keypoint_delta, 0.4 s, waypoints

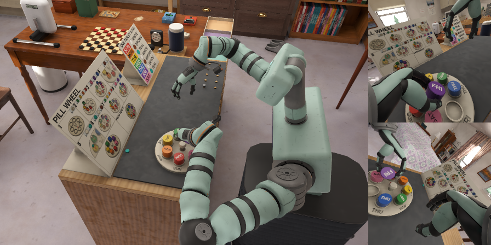R 10 711 849, 0 100 0, -90 0 -43, 44, tips 13 12 105, 18 68 105, 3 68 105. L 29 777 675, 22 87 43, 93 -5 -37, 31, tips 13 -17 104, 18 -61 105, 3 -61 105. Camera 881, 1 72 70, 100 -1 0

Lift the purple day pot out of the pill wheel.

R475500443501500508499500492t500499500i500500500m500500500 L431520442521460544552461538t500481495i500512497m500507498
